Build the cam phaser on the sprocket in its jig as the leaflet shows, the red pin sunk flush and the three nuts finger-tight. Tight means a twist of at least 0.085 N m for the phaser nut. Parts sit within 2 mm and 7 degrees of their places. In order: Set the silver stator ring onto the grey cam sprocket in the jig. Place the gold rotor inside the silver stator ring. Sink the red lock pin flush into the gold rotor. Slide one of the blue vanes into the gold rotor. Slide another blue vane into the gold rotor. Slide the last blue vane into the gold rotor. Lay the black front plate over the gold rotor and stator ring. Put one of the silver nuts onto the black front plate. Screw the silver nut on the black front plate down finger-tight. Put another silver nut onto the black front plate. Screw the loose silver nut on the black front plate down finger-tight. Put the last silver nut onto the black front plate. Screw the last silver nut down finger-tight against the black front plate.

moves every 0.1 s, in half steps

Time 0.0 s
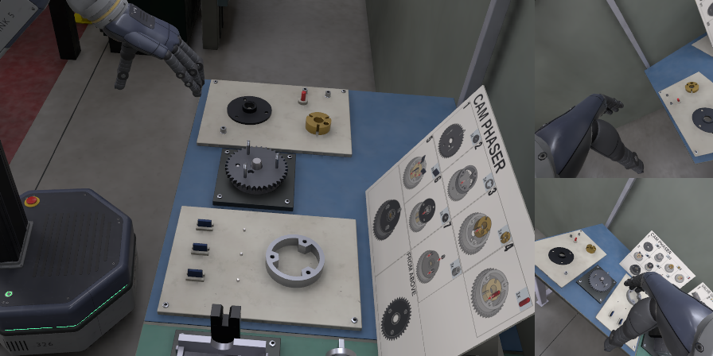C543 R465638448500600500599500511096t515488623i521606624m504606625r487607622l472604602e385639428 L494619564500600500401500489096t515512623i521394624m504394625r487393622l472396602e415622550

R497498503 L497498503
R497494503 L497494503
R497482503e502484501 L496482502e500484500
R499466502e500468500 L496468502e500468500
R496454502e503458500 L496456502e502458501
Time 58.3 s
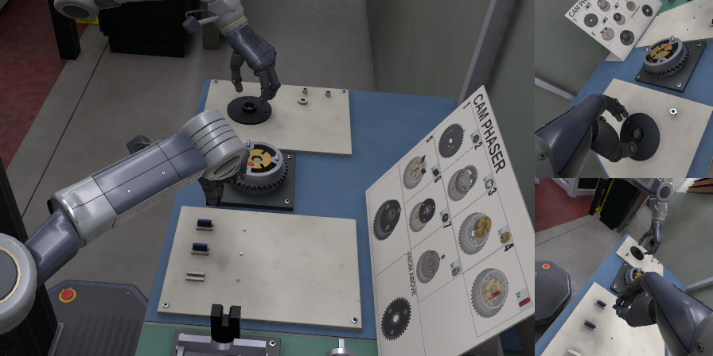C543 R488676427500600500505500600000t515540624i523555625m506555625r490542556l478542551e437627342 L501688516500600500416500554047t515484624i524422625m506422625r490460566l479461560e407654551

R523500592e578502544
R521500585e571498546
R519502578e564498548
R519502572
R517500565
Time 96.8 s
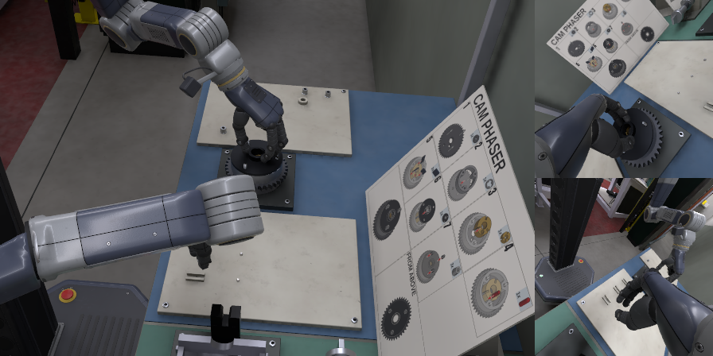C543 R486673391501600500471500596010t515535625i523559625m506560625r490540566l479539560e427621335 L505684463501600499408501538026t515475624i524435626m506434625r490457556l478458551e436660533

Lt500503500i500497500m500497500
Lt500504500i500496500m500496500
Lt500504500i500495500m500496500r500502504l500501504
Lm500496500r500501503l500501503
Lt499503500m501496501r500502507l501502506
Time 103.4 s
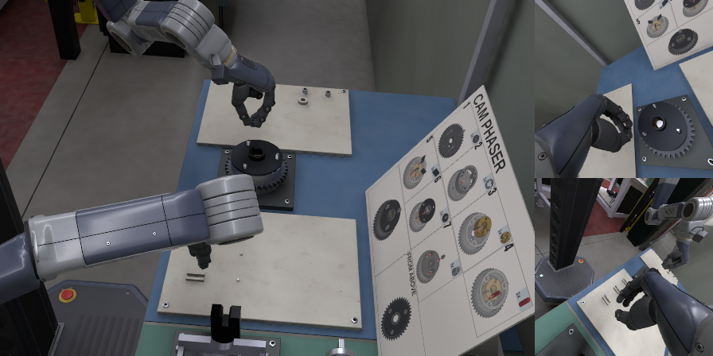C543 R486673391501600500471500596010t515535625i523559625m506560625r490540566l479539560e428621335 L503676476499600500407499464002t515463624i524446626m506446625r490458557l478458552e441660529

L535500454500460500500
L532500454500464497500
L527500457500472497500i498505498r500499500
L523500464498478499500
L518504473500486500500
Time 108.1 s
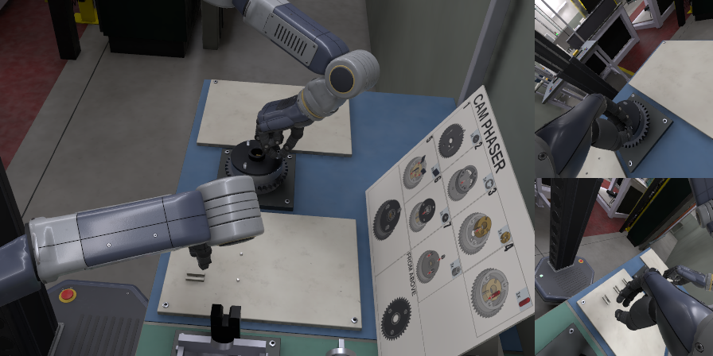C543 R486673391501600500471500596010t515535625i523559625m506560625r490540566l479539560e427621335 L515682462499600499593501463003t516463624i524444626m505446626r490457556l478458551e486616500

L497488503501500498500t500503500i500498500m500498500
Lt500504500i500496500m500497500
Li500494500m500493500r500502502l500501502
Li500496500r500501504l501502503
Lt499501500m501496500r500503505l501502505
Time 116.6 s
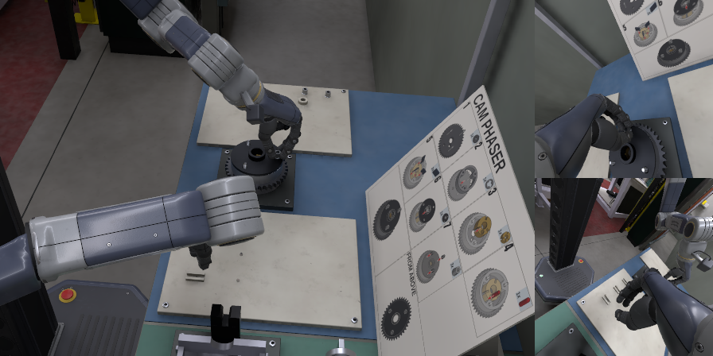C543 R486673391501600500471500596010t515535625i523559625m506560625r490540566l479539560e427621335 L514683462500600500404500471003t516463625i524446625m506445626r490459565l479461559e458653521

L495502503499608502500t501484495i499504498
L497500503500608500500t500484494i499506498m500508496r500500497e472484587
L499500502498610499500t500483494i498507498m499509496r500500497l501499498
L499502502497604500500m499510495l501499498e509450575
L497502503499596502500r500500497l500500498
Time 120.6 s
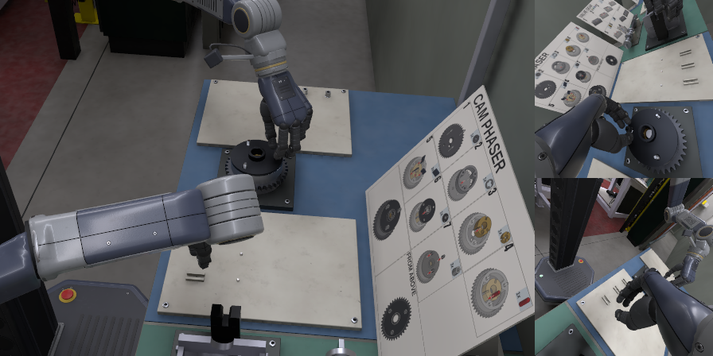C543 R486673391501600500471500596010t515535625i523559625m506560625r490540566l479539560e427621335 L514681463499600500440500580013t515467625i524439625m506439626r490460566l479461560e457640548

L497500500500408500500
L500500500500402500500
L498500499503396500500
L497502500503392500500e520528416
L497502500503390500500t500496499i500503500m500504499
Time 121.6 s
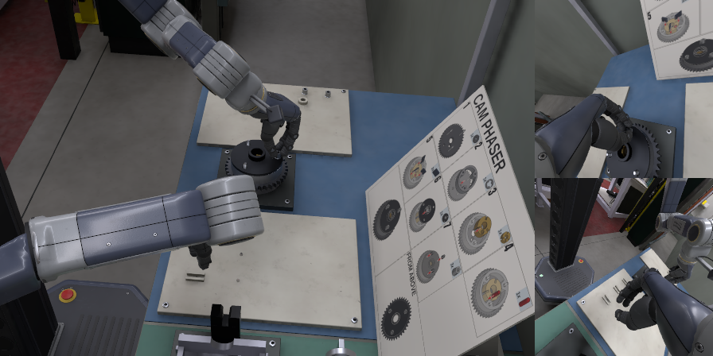C543 R486673391501600500471500596010t515535625i523559625m506560625r490540566l479539560e428621335 L515682463501600500422500437004t515464624i524446626m506445626r490460566l479461560e461652515

L496508502500506503500t500496499i500501499m500502499
L496508502500544503500t500488497i499502498m500503498r500500498l500500499e487506539
L496506502502586501500t500487497m500504499r500500497l500500497e470508577
L496504502502606501500t500487496i499503499m500505498
L495504503500612500500t500486496i499504499r500500497l501500497e461496590
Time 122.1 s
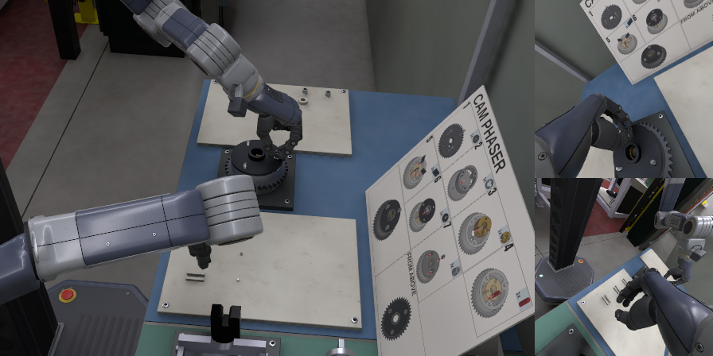C543 R485673391501600500471500596010t515535625i523559625m506560625r490540566l479539560e427621335 L514683463500600500400500496003t516463625i524446625m507445625r490460564l479461557e455653527

L496504502499612502500t500486495i499505498m499507497r500500497l501499498
L496504502500610503500t500485495i499506498r500500497l501499498
L496504502500606500500t500485494m499509496r500500497l500500498e516446570
L497504503500598500500t500484494i498507498r500500497l500500498
L497504503499592502500t501483493i498507497l500500498
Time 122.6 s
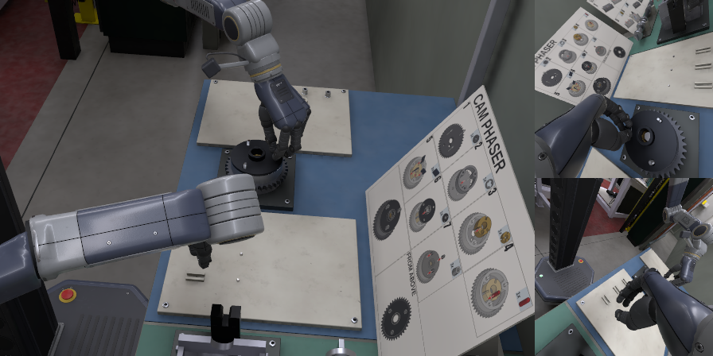C543 R486673392501600500471500596010t515535625i523559625m506560625r490540566l479539560e428621335 L514683463500600501441499581001t515461624i524446625m506446625r490460559l479460553e455642547

L497504503499592502500
L499504502499594502500t501484494r500499498l500499498
L497502500499598502500
L497502500497604500500
L497502500497610500500i498509497r499499499l500499499
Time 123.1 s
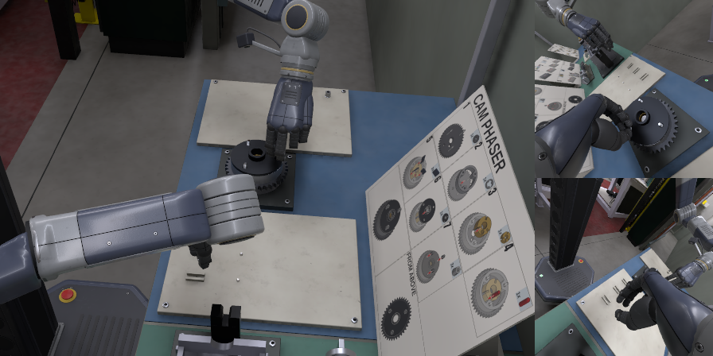C543 R486673391501600500471500596010t515535625i523559625m506560625r490540566l479539560e428621335 L515683463500600500529500596000t515461624i524445625m506446625r491459557l478459551e469632542

L496502499500612500500e571454410
L496502499500610500500
L494502500499610502500r500498499
L494502500499612502500e542454382
L494502500500612500500
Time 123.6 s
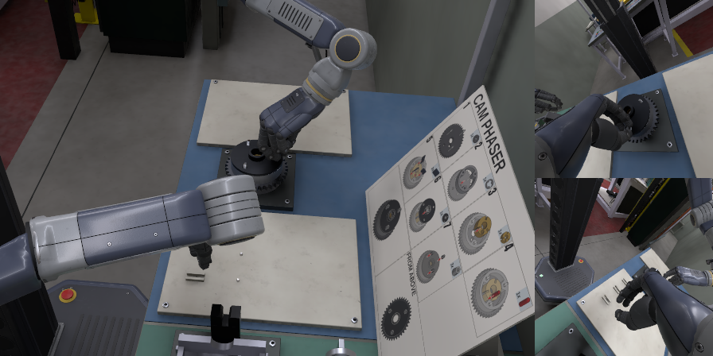C543 R486673391501600500471500596010t515535625i523559625m506560625r490540566l479539560e427621335 L515683463500600500597500523000t515461624i524447625m506446625r490457556l478458551e485619516

L494500500500612500500
L494498500502604501500t500488496i498505498m500505498
L493492502502564501500t500496498i499502499m500502499
L495486503t500501500i500499500m500499500
L495488503499506502500t500501500i500498500m500498500
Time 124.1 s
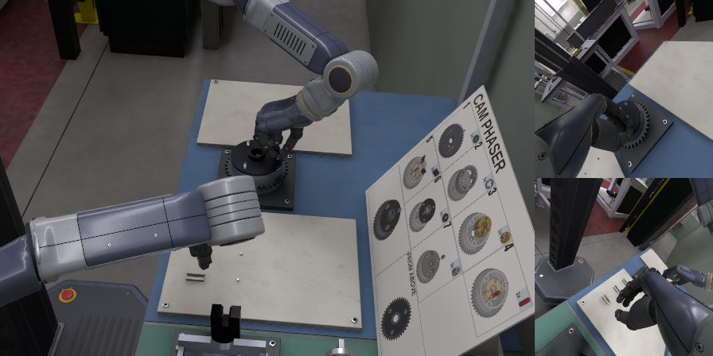C543 R486673391500600500471500596010t515535625i523559625m506560625r490540566l479539560e427621335 L515682463500600500593500464003t515463624i524446625m506446625r490457556l478458551e487615501

Lt500502500i500497500m500496500
L496496502500500500500t500504500i500495500m500495500
hold
Lt500502500i500496500m500497500r500501502l500501501
L497500503500492500500r500502506l501502505e501494498
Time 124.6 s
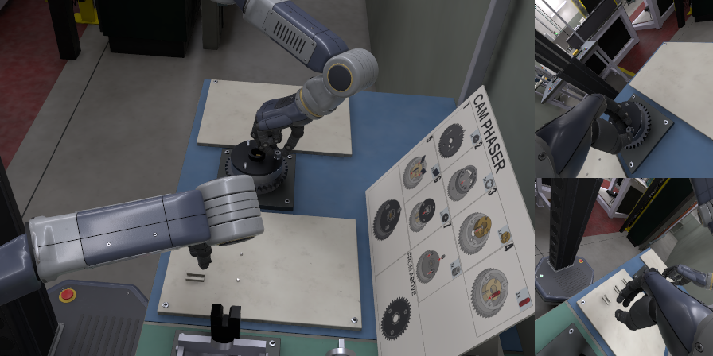C543 R486673391501600500471500596010t515535625i523559625m506560625r490540566l479539560e427621335 L514682462500600500593500464012t515467624i524440625m506440625r490458557l478459551e487614501

L497500503500454500500m500498500r500501505l500501504e501502520
L499500504498414499500r500501503l501501506
L498500506500396500500r500500502
L498498506500390500500r500500502l501501504e481532598
L497500503498390499500r500500502l500500502
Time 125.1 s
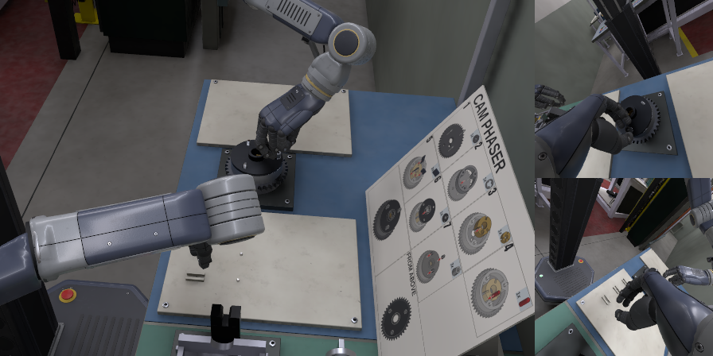C543 R486673391501600500471500596010t515535625i523559625m506560625r490540566l479539560e427621335 L515682463500600501588499548013t515467624i524439625m506439625r490459563l479461558e485619518

L496498502497392500500r500500502
L496498502497390500500r500500502l500500501e444544600
L497498503498390499500r500500502
L496500502500394500500
L497500500500396500500r500501501
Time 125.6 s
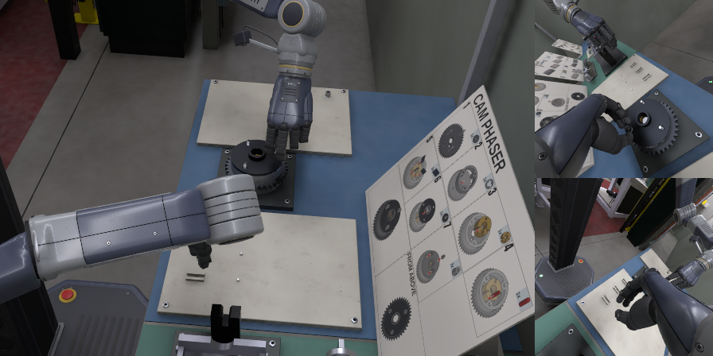C543 R486673391501600500471500596010t515535625i523559625m506560625r490540566l479539560e427621335 L514682463499600501504499600013t515467624i524439625m506439625r490459565l479461560e468631544

L497500500498402499500e440542535
L496498499498408499500
L496498499500408500500e456544499
L497500500500410500500
L498500499501408498500
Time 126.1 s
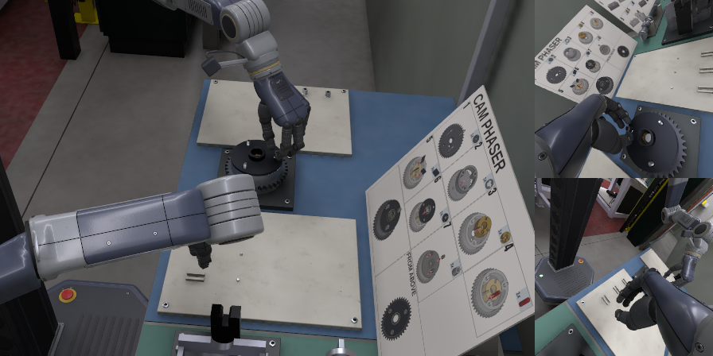C543 R486673391501600500471500596010t515535625i523559625m506560625r490540566l479539560e427621335 L514682463499600500425500566013t515467624i524439625m506439625r490460566l479461560e454643547

L498500499503400500500
L497500500502394501500e502540425
L499500502503390500500
L499502502503390500500t500496500i500504500m501504500e537510410
L497502500503390500500
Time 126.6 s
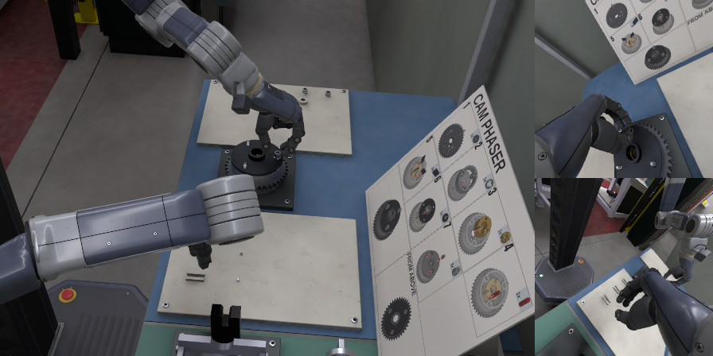C543 R486673391501600500471500596010t515535625i523559625m506560625r490540566l479539560e428621335 L515682463500600499405499470010t515466624i524441625m506441625r490460566l479461560e456653527

L497502500503400500500t500496500i500504500
L494508500502442501500t500496500i499505500m500504500
L496512502502482501500t500496500m500504500
Lt500501500i500505500m500499500
L496506505502510501500t500497499i500501500m500501500
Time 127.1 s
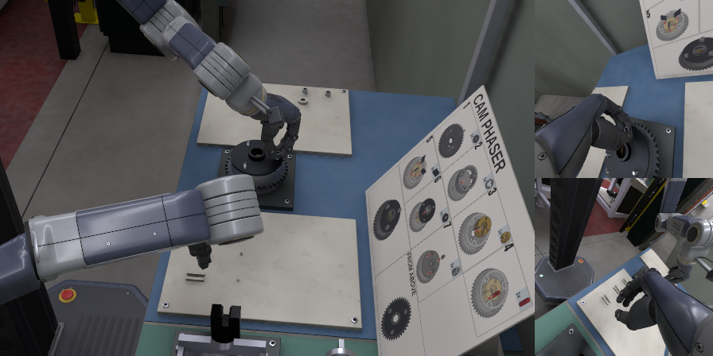C543 R486673391501600500471500596010t515535625i523559625m506560625r490540566l479539560e428621335 L515683462500600499421500438005t515464625i524446626m507442625r490460566l479461560e460652514

L497504503502552501500t500490497i499503499m499504498r500500499l500500499e486504546
L497502503500592500500t501484494i498505497m499508497r500500497l501500497
L496500505500606500500t501481493i498507497m499508496e459502592
L496500505500608500500r500500497
L498500506500610500500t500483494i498508497m500509496r500500497l501500497e480474586
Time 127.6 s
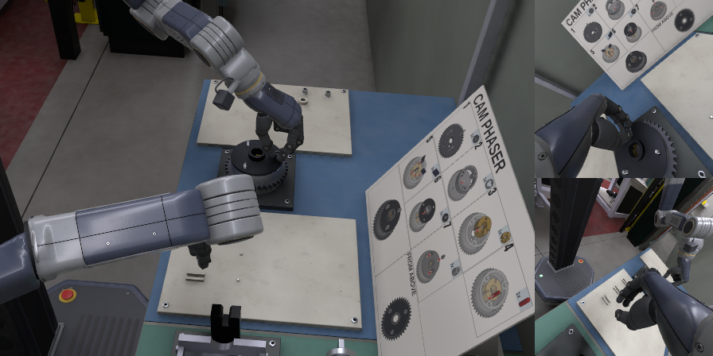C543 R486673391501600500471500596010t515535625i523559625m506560625r490540566l479539560e427621335 L514684462499600500402499521002t517462624i524446625m506443625r490460562l479461557e452652533

L499500504500610500500
L499500504499602502500t499484494r500500497
L499500504499594502500r500500497l500500498
L499502504497592500500
L500500506497590500500
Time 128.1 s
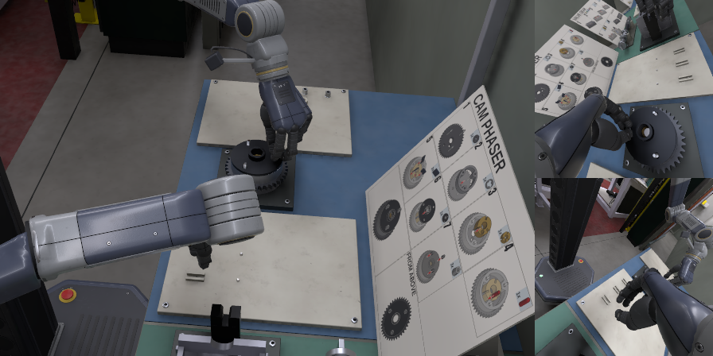C543 R486673391501600500471500596010t515535625i523559625m506560625r490540566l479539560e428621335 L514684463500600500459499591002t516462624i523446625m507443626r491460558l479461553e458639548

L500500506500592500500t499484494r499499498l500499498
L502500504500600500500
L500500503499604502500
L502500501499608502500e570458426
L502500501499610502500m499510495r500498499l500499499
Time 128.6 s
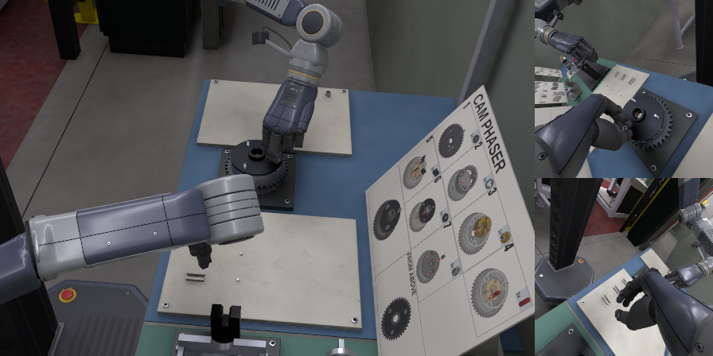C543 R486673391501600500471500596010t515535625i523559625m506560625r490540566l479539560e428621335 L514684463500600501553500585002t516461624i523446625m507443626r490459557l479460552e474629537

L500500500499610502500
L498500499500610500500e551452388
L498498499498610499500
L497498497500610500500t498485494i499505498r500499500l500499500
L497498497500610500500e512466396
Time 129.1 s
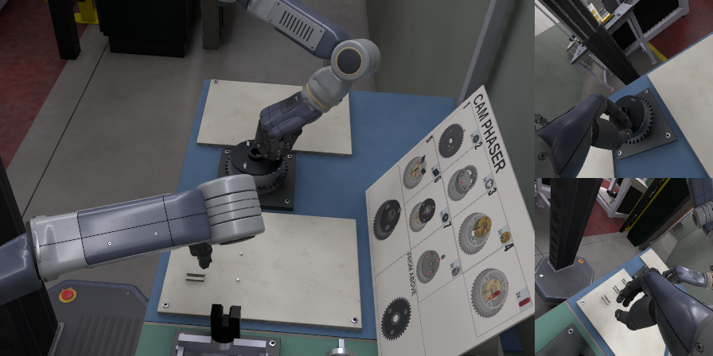C543 R486673391500600500471500596010t515535625i523559625m506560625r490540566l479539560e427621335 L515684463500600500600500498000t517461624i523449624m506443625r490457556l478458551e486618509

L494494498500596500500t498490496i500502499m500506497
L493488499502556501500t499498499i500501499m500501499r500501500l500501500
L494484500t499501500i500499500m500499500
L494486500500504500500t499502500i500498500m500497500
L494492500t499503500i500496501m500496500
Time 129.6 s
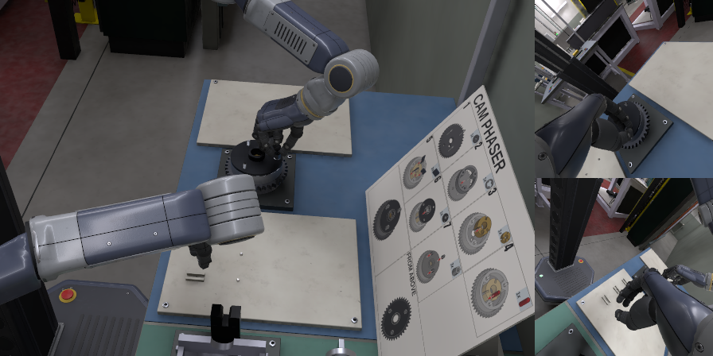C543 R486673391501600500471500596010t515535625i523559625m506560625r490540566l479539560e427621335 L515682463499600500593501463004t517463624i523447624m506441626r490458556l478459551e487614500

Lt500503500i500496500m500497500
hold
L499500502500486500500t499502500i500496500r500500503l500500502
L497500503498444499500i500496501r500501503l501501503
L498500506498408499500i500496501r500501507l501502506e499518565
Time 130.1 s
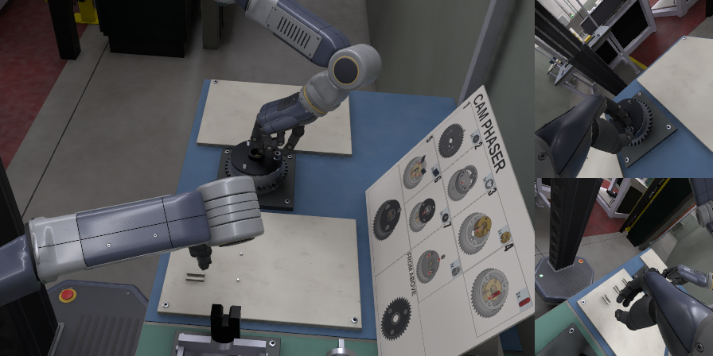C543 R486673391501600501471500596010t515535625i523559625m506560625r490540566l479539560e427621335 L515682462500600500600500491012t516466624i523441625m506439626r490459559l478460553e487615504

L498498506500394500500l501500504
L498498506500390500500l500500503
L497498503500390500500r500501503l500500502e466540606
L496498502500390500500r500500502
L496498502498390499500r500500502l500500502e443544599
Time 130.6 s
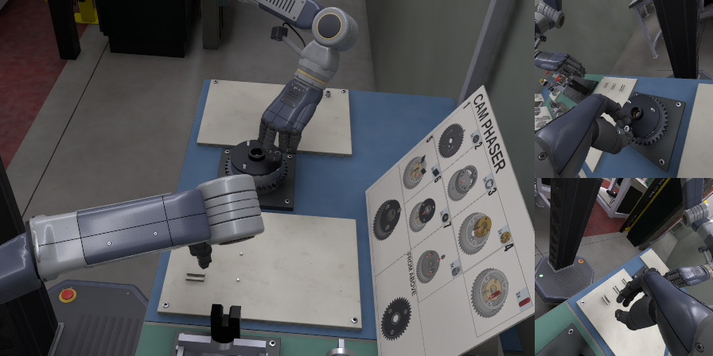C543 R486673391501600500471500596010t515535625i523559625m506560625r490540566l479539560e427621335 L515682463500600501557499582013t516467624i523440625m506439626r490460565l478461558e479625531

L499498502498392499500
L496500502498394499500r500500501l501500501e435536574
L496500502498396499500
L497498500498402499500i500499500e437548530
L496498499498408499500
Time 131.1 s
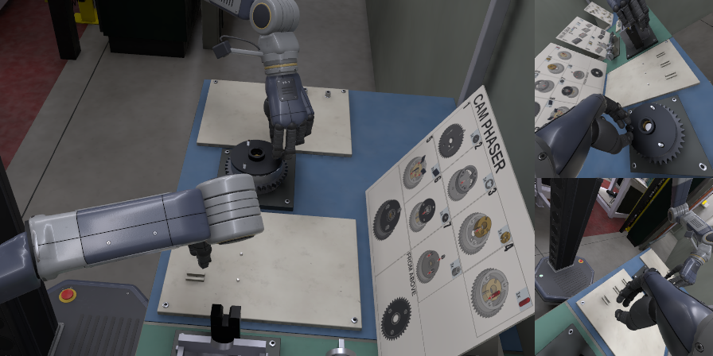C543 R486673391501600500471500596010t515535625i523559625m506560625r490540566l479539560e427621335 L514682463500600501464499593013t515467624i523439625m506439626r490460566l479460559e461636548

L496500499500410500500t500501500
L498500499500410500500
L498498499500406500500
L497498500500398500500
L497500500503392500500
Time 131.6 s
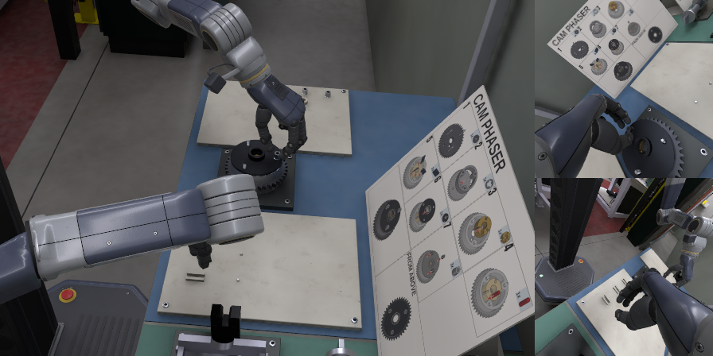C543 R486673391501600500471500596010t515535625i523559625m506560625r490540566l479539560e428621335 L514682463499600499404500528014t515468624i523439625m506439626r490460566l479460559e452649540

L497502500503390500500e525524413
L499502502503390500500t500496500i500505500m500506499
L499502502503392500500
L496504499503408503500t500496500i500505500e538486417
L494508500503450503500t500501500i500505500m500504500
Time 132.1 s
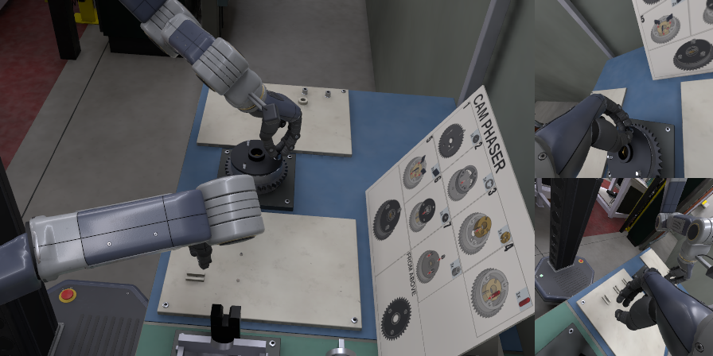C543 R486673391501600500471500596010t515535625i523559625m506560625r490540566l479539560e428621335 L515682462500600499420500439006t515464624i523444625m506445625r490460566l479460559e460652516

L497512503i500505500m500504500
L496510505i500505500m500499500
L496504505500518500500t500493498i500501499m500501499
L496502502500560500500t501485496i499503498m500503498r500500497l500500498
L496500502500594500500t501480493i498507496m499507496e466508582
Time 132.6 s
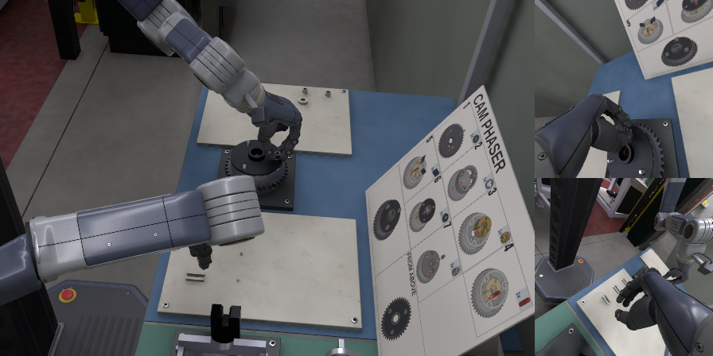C543 R486673391501600500471500596010t515535625i523559625m506560625r490540566l479539560e427621335 L514684462499600500407499464004t516464624i524446625m506445625r490460565l479460558e458653520

L496500505500608500500t501483494r500500497l501500497
L499500504500610500500m499508496r500500497e468488589
L499498504500610500500t499486495i498508497r500500497l501500498
L499498504498606499500r500500497l500500498e507454578
L499500504497598500500
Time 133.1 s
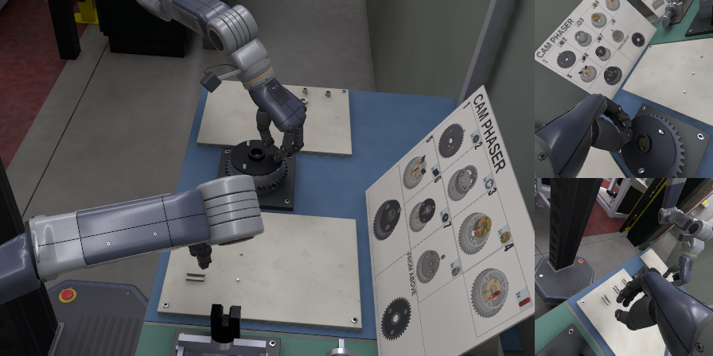C543 R486673391501600500471500596010t515535625i523559625m506560625r490540566l479539560e427621335 L514684463500600500421500561001t517462623i524446625m505446624r490460560l479460555e452647543

L499500504499594502500t498486495r500500497l500500498
L499500504500592500500
L499500504500590500500r500499497l500499498
L500500506499594502500
L500500506499600502500t497488495l500499499
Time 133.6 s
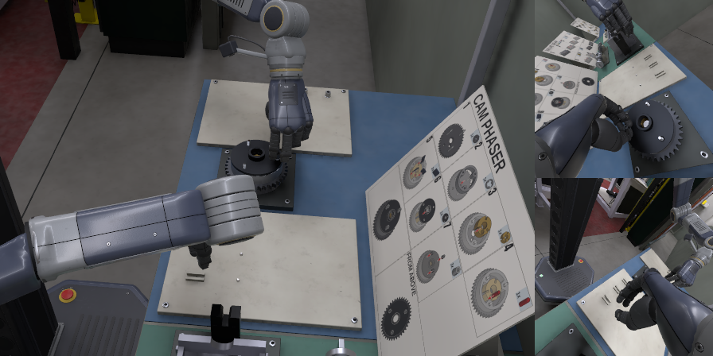C543 R486673391501600500471500596010t515535625i523559625m506560625r490540566l479539560e427621335 L514684463500600500498500600001t517461623i524445625m505445624r491459557l479459552e464634547

L500500503500604500500i498509496r499499499l500499499
L500500503500608500500
L500500503502610501500e570450405
L497500503502610501500t497488496r500498499
L497500503502610501500
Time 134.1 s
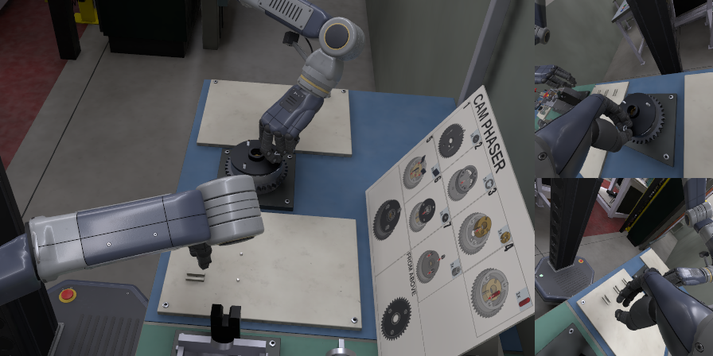C543 R486673391501600500471500596010t515535625i523559625m506560625r490540566l479539560e427621335 L515684463500600499585500553001t516462623i524447625m505446624r490458556l478459551e481623526

L497498503502610501500
L497498503500610500500e523458389
L497498503500610500500
L497494503503588500500t499492497i499503499m500505498
L497488503503544500500t500499500i499500500m500501500
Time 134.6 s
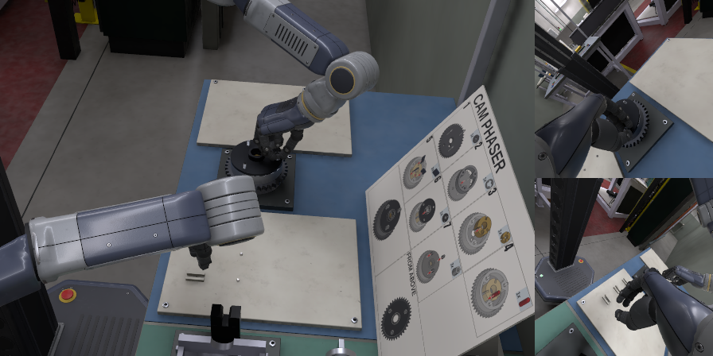C543 R486673391501600500471500596010t515535625i523559625m506560625r490540566l479539560e427621335 L515684463500600500594500465001t515463624i524447624m505446624r490457556l478459551e487615501

L496484502t501501500i500498500m500498500
Lt501502500i500497500m500497500
Lt500503500i501496500m500496500
Li501495500m500496500r500501502l500501502
Li500495500m501497500r500502506l500501503
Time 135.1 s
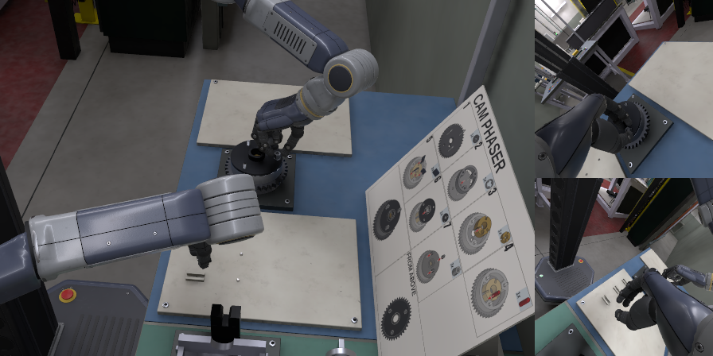C543 R486673391501600500471500596010t515535625i523559625m506560625r490540566l479539560e427621335 L515682463500600500593500463009t515466624i524442624m505441625r490458557l478459552e487614501

Li500497501m501498501r500501504l501503504
L497498503500494500500t500501500i499498501m501498501r500503504l501501505
L496498505500458500500r500502504l500500503
L496500505500416500500l500500503e498518551
L499500504500396500500
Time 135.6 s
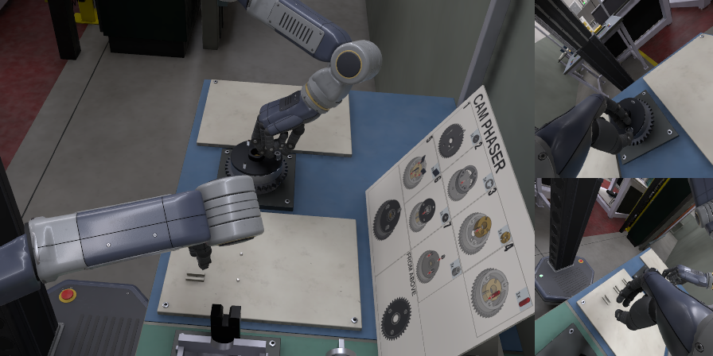C543 R486673391501600500471500596010t515535625i523559625m506560625r490540566l479539560e427621335 L515682463500600501600500506013t515467624i523439625m506439626r490461564l478461558e487616506

L499500504498392499500r500500502l500500502e484532597
L496500505498390499500
L495498503500390500500r500499501e456542608
L496498502500392500500r500499501
L496498502498392499500e438542592
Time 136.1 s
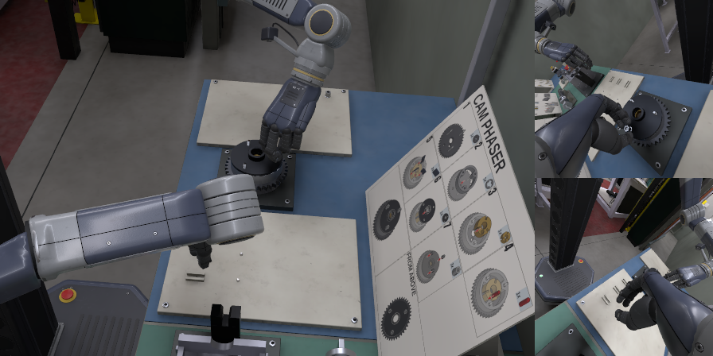C543 R486673391501600500471500596010t515535625i523559625m506560625r490540566l479539560e427621335 L515682463500600501545499589013t515467624i523439625m506439626r490460566l478460559e476627534

L497498500498392499500
L496500502498396499500
L496500502498402499500e436546537
L497498500500406500500
L498498499500408500500e456542499
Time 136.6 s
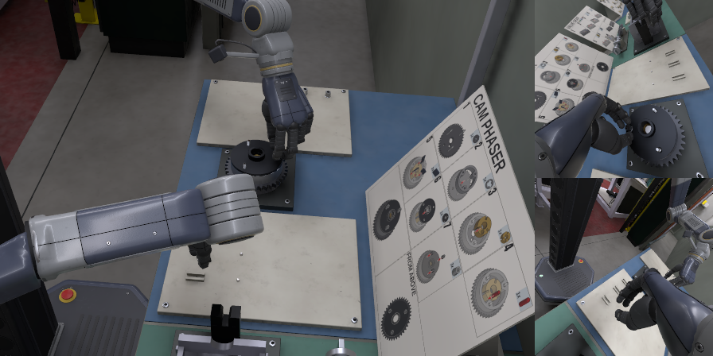C543 R486673391501600500471500596010t515535625i523559625m506560625r490540566l479539560e427621335 L514682463499600501453499588013t515467624i523439625m506439626r490460566l478460559e459638549

L498500499500410500500
L497500500500408500500
L497500500501400498500
L497500500501394498500
L497500500503392500500e520528416
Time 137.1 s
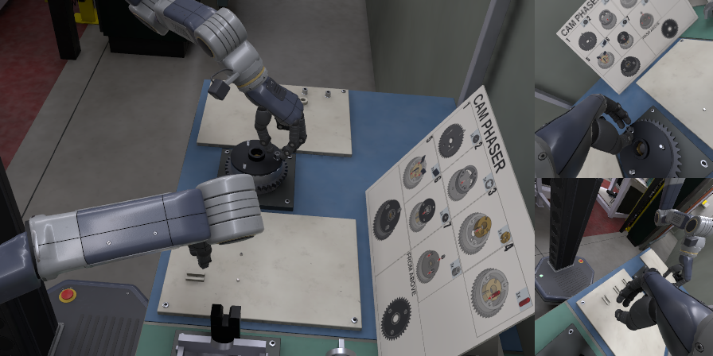C543 R486673391501600500471500596010t515535625i523559625m506560625r490540566l479539560e428621335 L514682463499600499401500514013t515467624i523439625m506439626r490460566l478460559e451652536

L497500500503390500500t500497500i500504500m500505500
L500502500503390500500t500496500i500505500e546496405
L497504500503398503500i500505500m500506500
L497506500503436500500t500501500i500505500m500506500
L496510502i500505500m500506500
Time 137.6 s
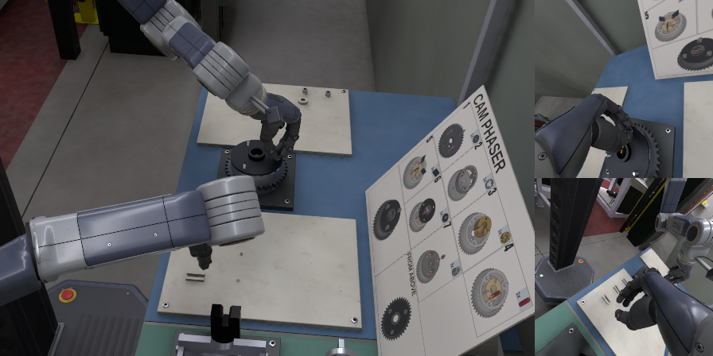C543 R486673391501600500471500596010t515535625i523559625m506560625r490540566l479539560e428621335 L515683462501600500422500438005t515466624i524445626m506446626r490460566l478460559e460652515

L496508505502498501500t500499500i500501500m500501499
L497506503500508503500t501489497i499503498m500503497r500500499l501500499
L497502503502546501500t501481494i498507496m500505496r500500497l501500497e487504539
L497500503500588500500t501483494
L497500503499606502500t501482494i498508497m500507497r500500497e458504591
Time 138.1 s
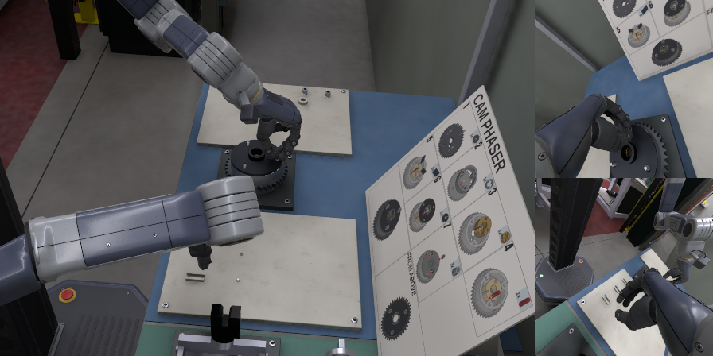C543 R486673391501600501471500596010t515535625i523559625m506560625r490540566l479539560e427621335 L514684463499600500402499478002t516463624i524446625m506447625r490460563l479460557e456653523

L497500503500610500500t501481492i498509496m499508496r500500497l501500498
L497500503498610499500t501479491i497511495m499509495l501500498e480478586
L497500503497608500500t501480492r500500497l500500498
L497500503499602502500i497512495m500506496r500500497l500500498
L499500504500598500500i497514495m500505498l500500498
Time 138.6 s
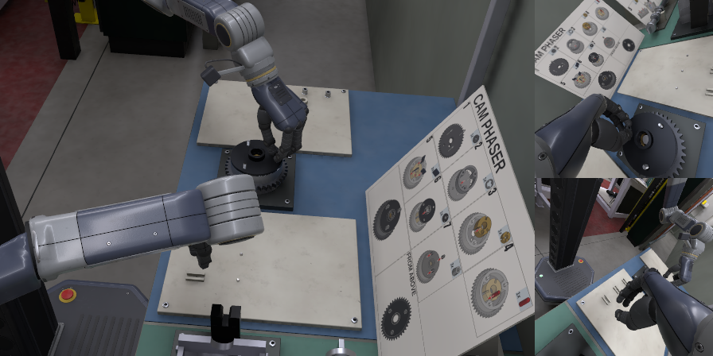C543 R486673391501600500471500596010t515535625i523559625m506560625r490540566l479539560e428621335 L514684463499600501430499571000t517461623i523444625m505449623r491460559l479460554e453646545

L499500504500594500500
L499500504499592502500t500482493i498513495r499499498l500499498
L500502503499594502500
L499502502500598500500
L499500502500590500500t499483492r500498499l500499499
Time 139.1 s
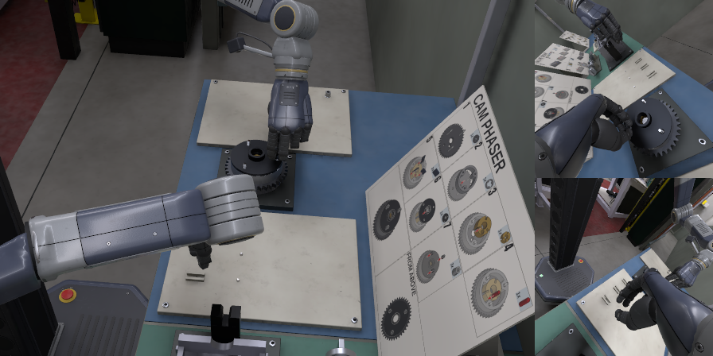C543 R486673391501600500471500596010t515535625i523559625m506560625r490540566l479539560e427621335 L515684463500600500512500599000t517460623i525445626m505450624r490459557l478459552e466634545

L497498500499552502500e536478468
Lt500482492i497511495m500506496
L496498499500504500500t500482493i497510496m500507496r500499499
hold
hold
